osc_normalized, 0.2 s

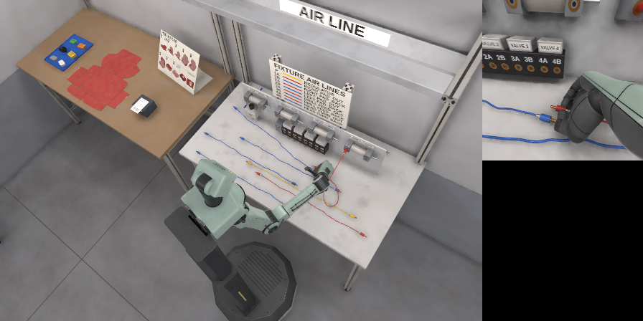R 680 49 0, 2 53 -85, 100 -4 0, 0, tips 22 41 128, 25 68 130, 8 54 78, -14 51 69. Base. Camera -129 -599 1925, 24 46 -86, 73 -67 -15

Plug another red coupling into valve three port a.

[0.000, 0.008, 0.052, 0.000, 0.000, 0.000, 0.99, 0.002, -0.022, 0.013, -0.002, 0.021, 0.017, 0.000, -0.001, -0.016, 0.000, 0.006, -0.012, 0.000, 0.000, 0.000]
